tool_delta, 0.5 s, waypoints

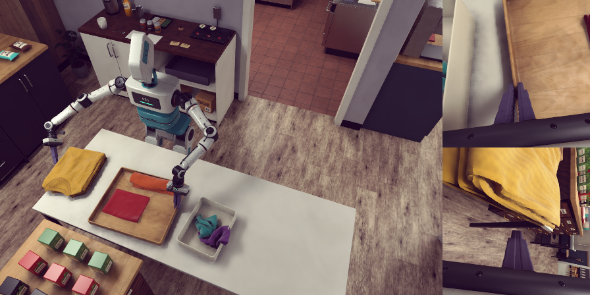R -1160 1701 1282, 19 58 -80, -21 -77 -61, 0. L -282 1686 926, -11 93 -35, -95 0 30, 8. Base. Camera 1721, 0 77 64, 100 1 0

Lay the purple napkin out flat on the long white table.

R500500500500500500500 L517469508498501506493 B500500501
